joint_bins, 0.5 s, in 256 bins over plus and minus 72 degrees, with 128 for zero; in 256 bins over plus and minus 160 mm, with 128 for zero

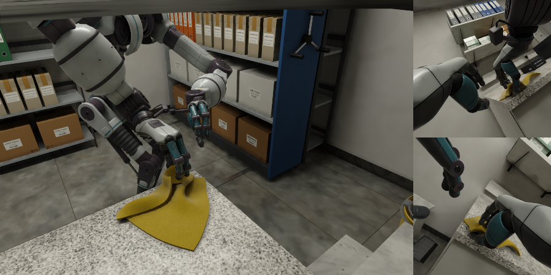R joints 32 119 -56 130 -10 -59 144, 470 -687 895, 34 -31 -89, 66 -59 46, 31, tips 22 33 153, 30 84 154, 6 83 154. L joints 86 -6 -91 93 -36 -28 91, 511 -554 936, 30 -79 -53, -19 50 -85, 40, tips 21 -28 153, 30 -88 155, 6 -88 154. Torso joints 408. Camera 670 -1273 1339, -17 86 -48, 98 18 -3

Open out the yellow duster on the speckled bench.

131 142 122 135 129 137 135 128 128 118 128 128 138 128 128 138 128 128 128 128 128 128 128 128 86 128 128 128 128 128 128 128 128 128 127
